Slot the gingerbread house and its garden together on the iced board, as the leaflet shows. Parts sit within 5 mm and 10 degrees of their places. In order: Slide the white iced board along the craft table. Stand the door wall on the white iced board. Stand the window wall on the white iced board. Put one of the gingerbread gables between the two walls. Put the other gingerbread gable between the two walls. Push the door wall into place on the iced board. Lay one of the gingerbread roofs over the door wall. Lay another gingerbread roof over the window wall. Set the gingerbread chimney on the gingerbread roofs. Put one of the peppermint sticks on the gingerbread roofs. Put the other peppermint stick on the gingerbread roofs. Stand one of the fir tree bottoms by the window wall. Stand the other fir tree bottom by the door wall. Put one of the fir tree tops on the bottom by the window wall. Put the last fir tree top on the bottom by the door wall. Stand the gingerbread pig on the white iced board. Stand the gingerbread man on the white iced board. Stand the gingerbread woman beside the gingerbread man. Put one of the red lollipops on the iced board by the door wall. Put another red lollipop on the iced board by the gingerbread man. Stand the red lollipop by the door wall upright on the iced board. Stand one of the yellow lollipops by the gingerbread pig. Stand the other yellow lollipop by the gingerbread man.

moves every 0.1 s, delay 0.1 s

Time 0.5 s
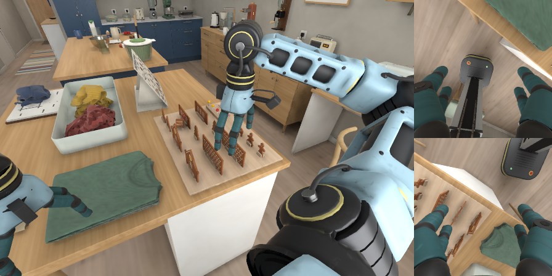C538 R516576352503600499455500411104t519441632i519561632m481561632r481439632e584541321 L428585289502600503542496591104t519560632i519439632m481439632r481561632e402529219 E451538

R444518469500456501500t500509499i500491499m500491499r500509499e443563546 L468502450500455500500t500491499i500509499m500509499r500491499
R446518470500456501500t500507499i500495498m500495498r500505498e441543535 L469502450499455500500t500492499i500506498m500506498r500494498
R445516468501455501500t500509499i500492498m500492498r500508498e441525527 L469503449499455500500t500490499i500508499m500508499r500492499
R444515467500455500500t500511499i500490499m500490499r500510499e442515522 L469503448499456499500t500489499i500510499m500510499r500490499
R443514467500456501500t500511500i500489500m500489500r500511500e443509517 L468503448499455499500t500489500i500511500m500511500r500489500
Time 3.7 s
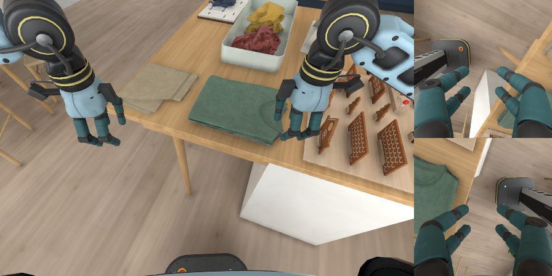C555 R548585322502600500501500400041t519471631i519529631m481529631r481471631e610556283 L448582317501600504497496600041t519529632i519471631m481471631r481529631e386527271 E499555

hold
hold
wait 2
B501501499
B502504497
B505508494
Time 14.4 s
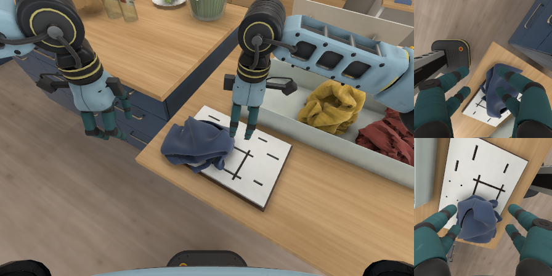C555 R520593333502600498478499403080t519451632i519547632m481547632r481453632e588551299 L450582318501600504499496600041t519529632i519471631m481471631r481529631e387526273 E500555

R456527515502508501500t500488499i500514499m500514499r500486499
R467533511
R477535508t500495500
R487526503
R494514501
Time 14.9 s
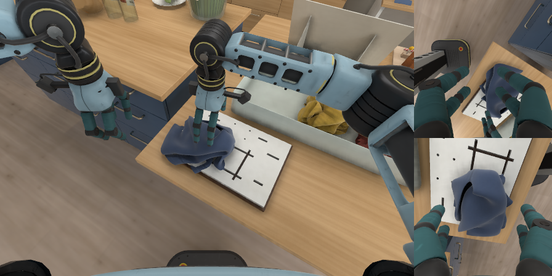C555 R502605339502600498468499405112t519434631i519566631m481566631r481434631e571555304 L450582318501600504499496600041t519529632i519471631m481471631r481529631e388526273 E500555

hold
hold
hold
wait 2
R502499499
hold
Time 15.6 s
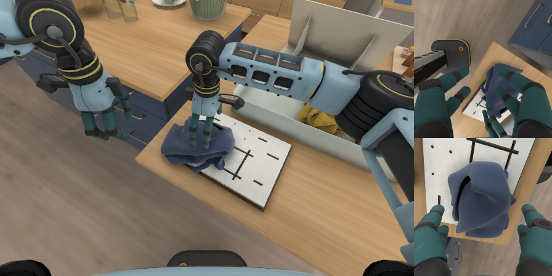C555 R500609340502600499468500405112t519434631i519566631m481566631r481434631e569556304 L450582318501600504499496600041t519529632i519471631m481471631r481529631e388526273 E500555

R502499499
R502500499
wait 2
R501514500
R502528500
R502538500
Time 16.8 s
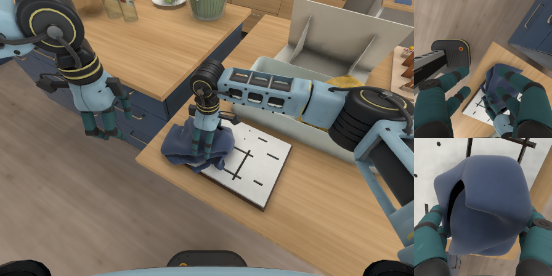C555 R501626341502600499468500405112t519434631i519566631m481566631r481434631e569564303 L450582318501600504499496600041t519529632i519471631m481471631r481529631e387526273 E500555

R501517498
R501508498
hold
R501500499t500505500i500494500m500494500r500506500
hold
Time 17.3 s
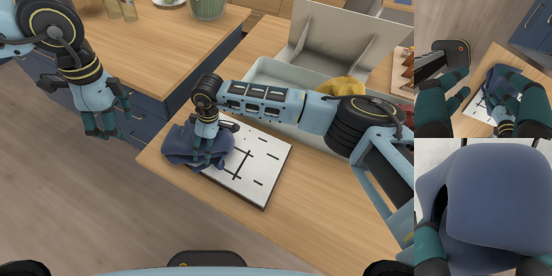C555 R501633340502600499468500405112t519434631i519566631m481566631r481434631e568567302 L450582318501600504499496600041t519529632i519471631m481471631r481529631e387526273 E500555

Rt500505500
Rt500504500i500495500m500495500r500505500
Rt500505500i500495500m500495500r500505500
Ri500495500m500495500r500505500
Rt500504500i500495500m500495500r500505500
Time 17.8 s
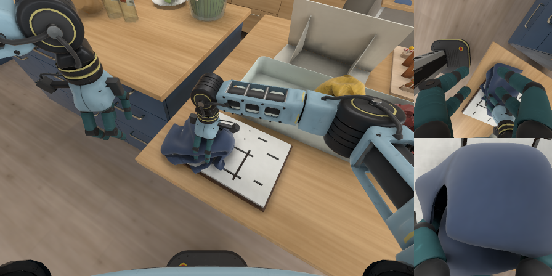C555 R501633340502600499468500405101t519442631i519558631m481558631r481442631e568567302 L450582318501600504499496600041t519529632i519471631m481471631r481529631e388526273 E500555

Rt500504500i500495500m500495500r500505500
Rt500504500i500495500m500495500r500505500
Rt500504500i500495500m500495500r500505500
Rt500504500i500495500m500495500r500505500
Rt500504500i500495500m500495500r500505500
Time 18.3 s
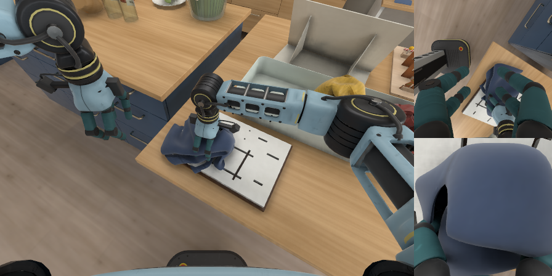C555 R501633340502600499468500405087t519448631i519551631m481551631r481449631e568567302 L450582318501600504499496600041t519529632i519471631m481471631r481529631e388526273 E500555

Rt500504500i500495500m500495500r500505500
Rt500504500i500495500m500495500r500505500
Rt500504500i500495500m500495500r500505500
Rt500504500i500495500m500495500r500505500
Rt500504500i500495500m500495500r500505500
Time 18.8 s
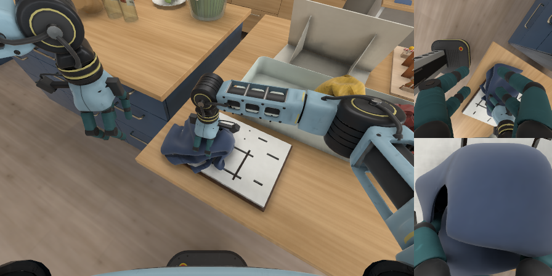C555 R501633340502600499468500405075t519454631i519544631m481544631r481455631e568567302 L450582318501600504499496600041t519529632i519471631m481471631r481529631e388526273 E500555

Rt500505500i500495500m500495500r500505500
Rt500505500i500495500m500495500r500505500
Rt500505500i500495500m500495500r500505500
Rt500505500i500495500m500495500r500505500
Rt500505500i500495500m500495500r500505500
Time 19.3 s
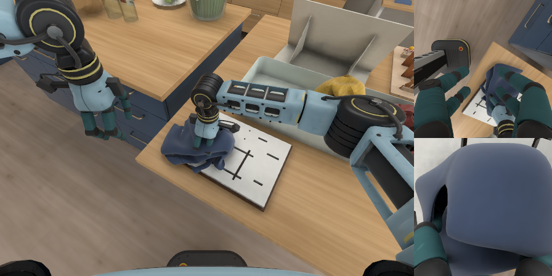C555 R501633340502600499468500405061t519460631i519538631m481538631r481462631e568567302 L450582318501600504499496600041t519529632i519471631m481471631r481529631e388526273 E500555

Rt500505500i500495500m500495500r500505500
Rt500505500i500495500m500495500r500505500
Rt500505500i500495500m500495500r500505500
Rt500505500i500495500m500495500r500505500
Rt500505500i500495500m500495500r500505500
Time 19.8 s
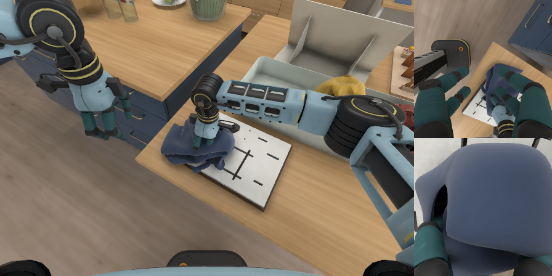C555 R501633340502600499468500405047t519468631i519531631m481531631r481469631e568567302 L450582318501600504499496600041t519529632i519471631m481471631r481529631e388526273 E500555

Rt500505500i500495500m500495500r500505500
Rt500505500i500495500m500495500r500505500
Rt500506500i500495500m500495500r500505500
Rt500506500i500495500m500495500r500505500
Rt500506500i500495500m500495500r500505500
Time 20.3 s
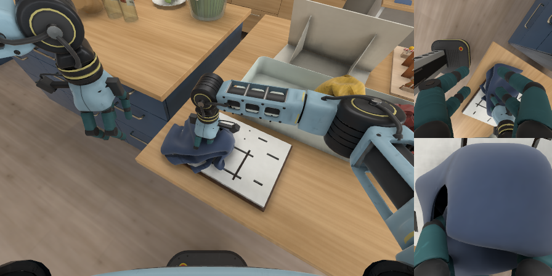C555 R501633340502600499468500405033t519475631i519524631m481524631r481476631e568567302 L450582318501600504499496600041t519529632i519471631m481471631r481529631e388526273 E500555

Rt500506500i500495500m500495500r500505500
Rt500506500i500495500m500495500r500505500
Rt500506500i500495500m500495500r500505500
Rt500506500i500495500m500495500r500505500
Rt500506500i500495500m500495500r500505500
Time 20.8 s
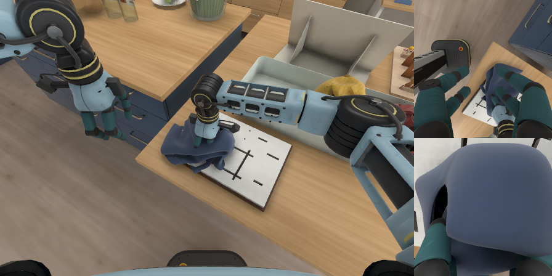C555 R501633340502600499468500405017t519485631i519517631m481517631r481482631e568567302 L450582318501600504499496600041t519529632i519471631m481471631r481529631e388526273 E500555

Rt500506500i500495500m500495500r500505500
Rt500506500i500495500m500495500r500505500
Rt500506500i500495500m500495500r500505500
Ri500495500m500495500r500505500
Ri500495500m500495500r500505500
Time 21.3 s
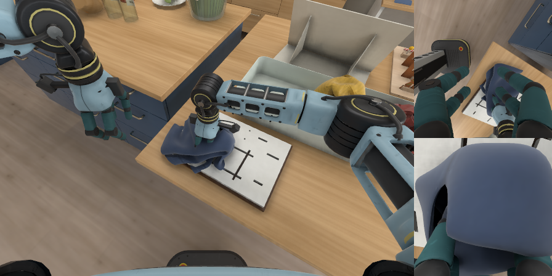C555 R501633340502600499468500405001t519494631i519511631m481511631r481489631e568567302 L450582318501600504499496600041t519529632i519471631m481471631r481529631e388526273 E500555

Ri500495500m500495500r500505500
Rt500506497i500492496m500493497r500507497
R501498499t500513493i500482490m500483491r500517491
R501488499t500517490i500476485m500477485r500523485
R502477499t500520487i500470480m500471480r500529480
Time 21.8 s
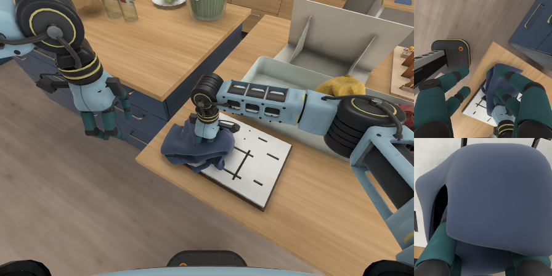C555 R501632340502600499468500405000t519496631i519507631m481505631r481494631e568567302 L450582318501600504499496600041t519529632i519471631m481471631r481529631e388526273 E500555

R502468499t500520488r500528481
R503463498m500472481
R504458498
R506453497
R508449497
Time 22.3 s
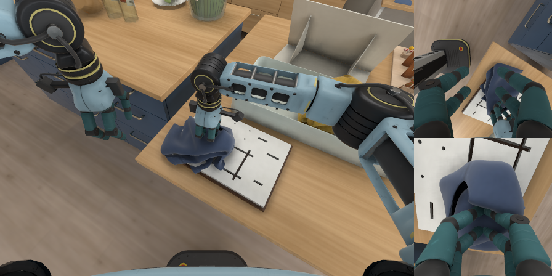C555 R502618340502600500468500405000t519497630i519507631m481505630r481495630e570562303 L450582318501600504499496600041t519529632i519471631m481471631r481529631e387527273 E500555

R509446496
R509445497
R509444499
R508444499
R507443498e500468499
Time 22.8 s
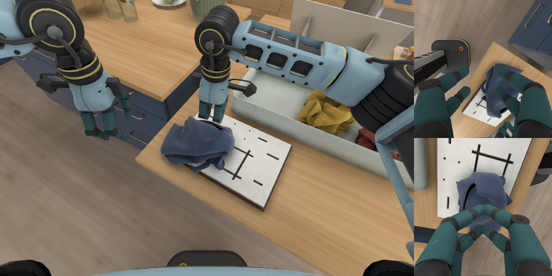C555 R505595340501600500468500405000t519497630i519507631m481505630r481495630e573552304 L450582318501600504499496600041t519529632i519471631m481471631r481529631e387527273 E500555

R507443497e498461498
R507447497e500457495
R505462498e500468495
hold
R502493499
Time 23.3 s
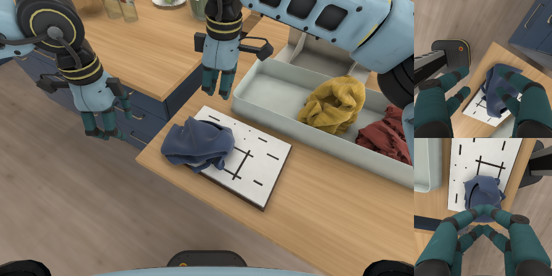C555 R508575339502600500468500405000t519497630i519507631m481505630r481495630e574537303 L450582318501600504499496600041t519529632i519471631m481471631r481529631e387527273 E500555

hold
hold
hold
R501513498t500516490i500474483m500476484r500524484
R500526497t500507495i500485491m500487492r500513492
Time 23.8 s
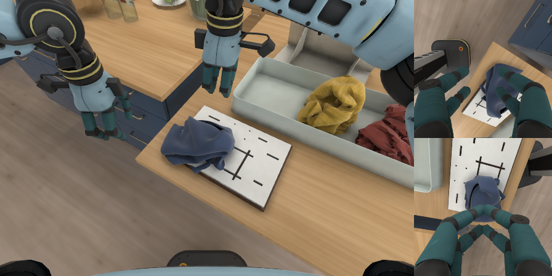C555 R508574339502600499468500405000t519497630i519507631m481505630r481495630e574536302 L450582318501600504499496600041t519529632i519471631m481471631r481529631e387527273 E500555

R501537497t500485500i500510499m500511500r500489500
R502539497t500492501i500506501m500508501r500492501
R502539497t500482501i500517501m500518501r500482501
R501539496t500493501i500508501m500508501r500492501
R501539496t500484500i500517500m500517500r500483500
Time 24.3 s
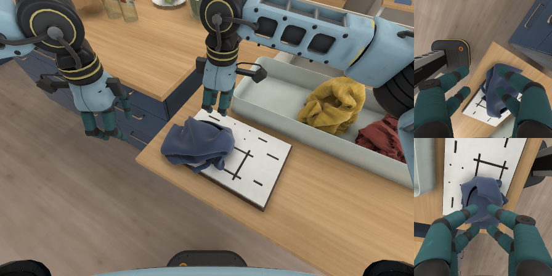C555 R508589339502600499468500405017t519483631i519516631m481516631r481484631e576542303 L450582318501600504499496600041t519529632i519471631m481471631r481529631e387527273 E500555

R502539496t500496500i500506500m500505500r500495500
R502537497t500485500i500516500m500515500r500485500
R502535498t500478500i500523500m500523500r500477500
R501532498t500467500i500533500m500534500r500466500
R501528499t500468500i500529501m500529501r500471501
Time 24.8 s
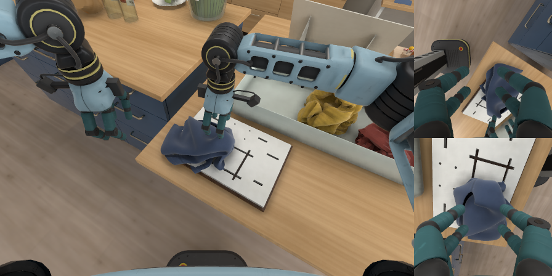C555 R508605338502600499468500405061t519460632i519538632m481537632r481463632e577549303 L450582318501600504499496600041t519529632i519471631m481471631r481529631e387527273 E500555

R501527499i500523499m500523499r500477499
R501526499m500513499r500487499
R501526498
R501524498
R501517498
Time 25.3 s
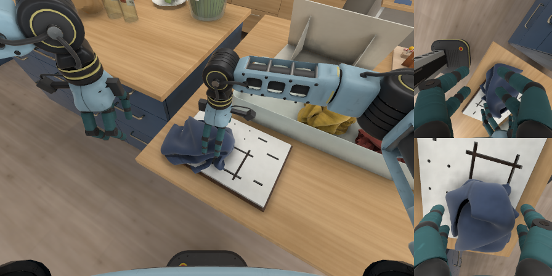C555 R508617338502600499468500405112t519434631i519565631m481566631r481434631e577555303 L450582318501600504499496600041t519529632i519471631m481471631r481529631e387527273 E500555

hold
hold
Rt500505500i500495500m500495500r500505500
hold
Ri500495500
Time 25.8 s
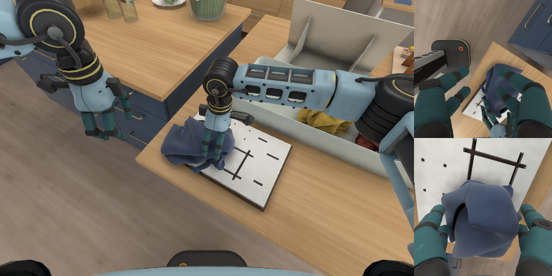C555 R508621338502600499468500405111t519436632i519563631m481564631r481436631e577557303 L450582318501600504499496600041t519529632i519471631m481471631r481529631e387527273 E500555

Rt500504500i500495500m500496500r500504500
Rt500504500i500495500m500496500r500504500
Rt500504500i500495500m500496500r500504500
Rt500504500i500495500m500496500r500504500
Rt500504500i500495500m500496500r500504500
Ri500495500m500496500r500504500
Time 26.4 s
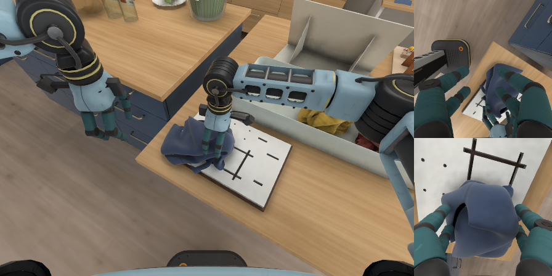C555 R508621338502600499468500405096t519443632i519555631m481557632r481443631e577557303 L450582318501600504499496600041t519529632i519471631m481471631r481529631e387527273 E500555

Rt500503500i500495500m500496500r500504500
Rt500503500i500495500m500496500r500504500
Rt500503500i500495500m500496500r500504500
Rt500503500i500495500m500496500r500504500
Rt500503500i500495500m500496500r500504500
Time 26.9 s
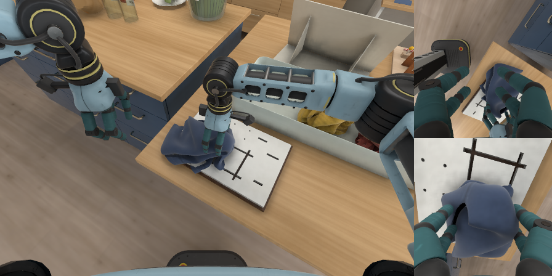C555 R508620338502600499468500405084t519448632i519548631m481551632r481449631e577557303 L450582318501600504499496600041t519529632i519471631m481471631r481529631e387527273 E500555

Rt500503500i500495500m500496500r500504500
Rt500504500i500495500m500496500r500504500
Ri500495500m500496500r500504500
Rt500504500i500495500m500496500r500504500
Rt500504500i500495500m500496500r500504500
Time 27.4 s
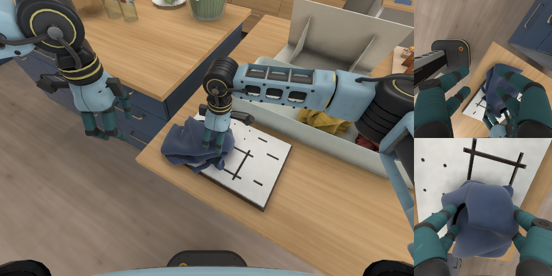C555 R508620338502600499468500405073t519453632i519542631m481546631r481454631e577557303 L450582318501600504499496600041t519529632i519471631m481471631r481529631e387527273 E500555

Ri500495500m500496500r500504500
Rt500504500i500495500m500496500r500504500
Rt500504500i500495500m500496500r500504500
Rt500504500i500495500m500496500r500504500
Rt500504500i500495500m500496500r500504500
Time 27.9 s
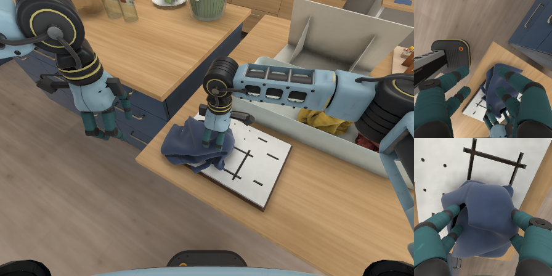C555 R508620338502600499468500405060t519459632i519535631m481541631r481459631e577557303 L450582318501600504499496600041t519529632i519471631m481471631r481529631e387527273 E500555

Rt500504500i500495500m500496500r500504500
Rt500505500i500495500m500495500r500505500
Rt500505500i500495500m500495500r500505500
Rt500505500i500495500m500495500r500505500
Rt500505500i500495500m500495500r500505500
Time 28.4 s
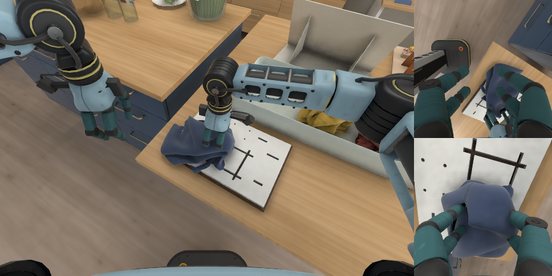C555 R508620338502600499468500405047t519465632i519528631m481535631r481465631e577557303 L450582318501600504499496600041t519529632i519471631m481471631r481529631e387527273 E500555

Rt500505500i500495500m500495500r500505500
Rt500506500i500495500m500494500r500505500
Rt500506500i500495500m500494500r500506500
Rt500506500i500495500m500494500r500506500
Rt500506500i500495500m500494500r500506500
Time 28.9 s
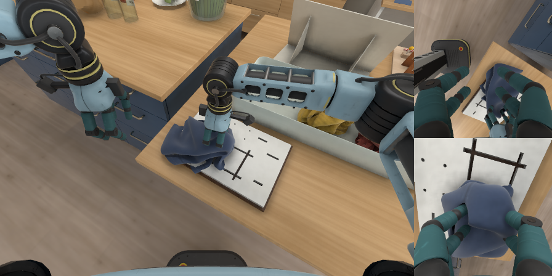C555 R508620338502600499468500405032t519473632i519521631m481528632r481472632e577557303 L450582318501600504499496600041t519529632i519471631m481471631r481529631e387527273 E500555

Rt500506500i500495500m500494500r500506500
Rt500506500i500495500m500494500r500506500
Rt500506500i500495500m500494500r500506500
Rt500506500i500495500m500494500r500506500
Rt500506500i500495500m500494500r500506500
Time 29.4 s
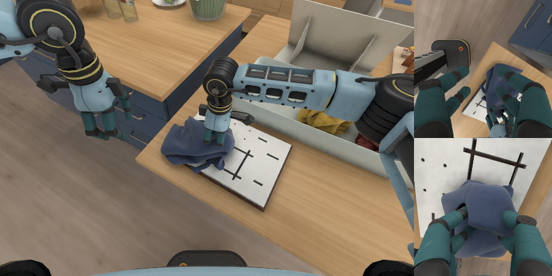C555 R508620338502600499468500405016t519482632i519514631m481520632r481480632e577557303 L450582318501600504499496600041t519529632i519471631m481471631r481529631e387527273 E500555

Rt500506500i500495500m500494500r500506500
Rt500506500i500495500m500494500r500506500
Rt500506500i500495500m500494500r500506500
Rt500506500i500495500m500494500r500506500
Rm500494500r500506500
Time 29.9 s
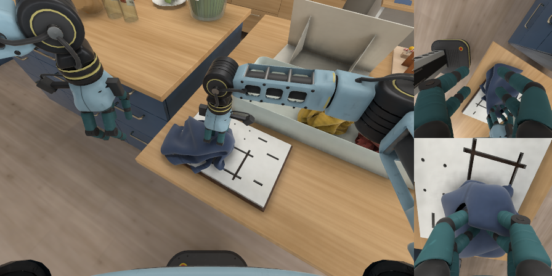C555 R508620338502600499468500405000t519491632i519508631m481511632r481488632e577557303 L450582318501600504499496600041t519529632i519471631m481471631r481529631e387527273 E500555

Rt500502499i500499499m500496499r500504499
Rt500506497i500492497m500493497r500506497
Rt500509496i500487494m500489495r500511495
Rt500513494i500481491m500484492r500516492
Rm500484492r500516492
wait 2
R501486498
R502471498
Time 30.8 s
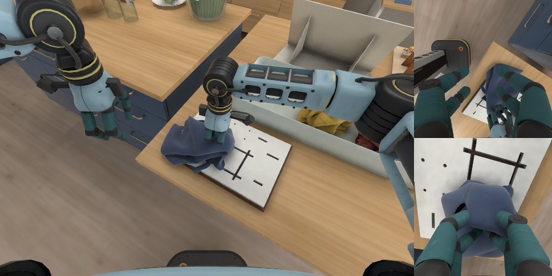C555 R508620338502600499468500405000t519495631i519506632m481505631r481494631e577557303 L450582318501600504499496600041t519529632i519471631m481471631r481529631e387527273 E500555

R503459498
R504455498
R510458495499499500500
R517461491499497500500
R529468487500494499500
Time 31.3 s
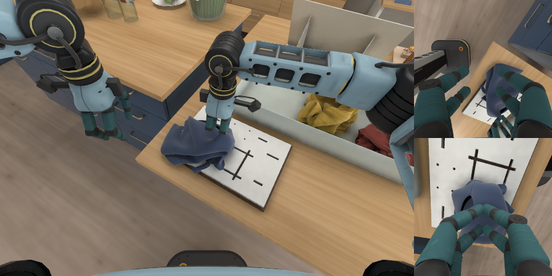C555 R509606337501600500468500405000t519495631i519506632m481505631r481494631e579550302 L450582318501600504499496600041t519529632i519471631m481471631r481529631e387527273 E500555

R540474484500491499500
R550478481500489499500
R556479480499488500500
R559479478499487500500
R560479477499487499500
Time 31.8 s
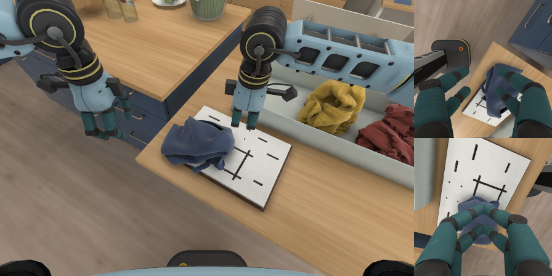C555 R525594331502600501480501402000t519495631i519506632m481505631r481494631e594546295 L450582318501600504499496600041t519529632i519471631m481471631r481529631e387527273 E500555

R560479477499487499500
R557480478499487499500
R541485484
R522492491499495499500
hold
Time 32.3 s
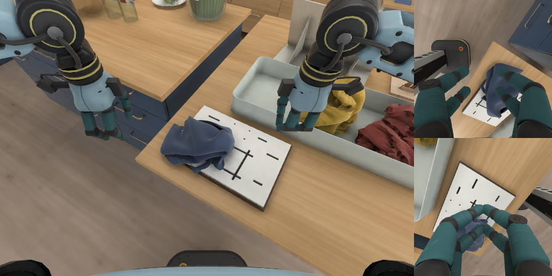C555 R548586322501600501497501400000t519495631i519506632m481505631r481494631e612545279 L450582318501600504499496600041t519529632i519471631m481471631r481529631e387527273 E500555

hold
hold
hold
B501500497
B503501487
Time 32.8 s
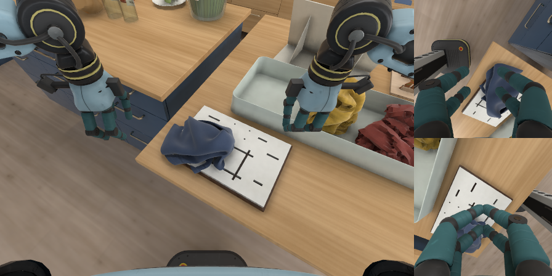C555 R550585322502600500499500400000t519495631i519506632m481505631r481494631e613545278 L450582318501600504499496600041t519529632i519471631m481471631r481529631e387527273 E500555

B506502472
B509503457
B512503445
B514503436
B515503430
